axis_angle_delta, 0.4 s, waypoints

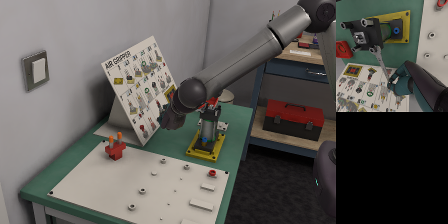R 633 -3 120, 71 -69 -14, -15 5 -99, 0, tips 15 41 124, 16 53 125, 6 45 63, -10 43 56, -22 42 51. Base. Camera 344 881 588, 27 -85 -46, -94 -33 6

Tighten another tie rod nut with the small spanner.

position: 0.0 -3.1 0.0; rotation: -0.01 0.01 -1.00 15.0; thumb: 0.1 1.1 -0.4; index: 0.2 -1.3 -0.5; middle: 0.0 0.0 0.0; ring: 0.0 -0.1 0.0; little: 0.0 0.0 0.0
base: 0.0 0.0 0.0
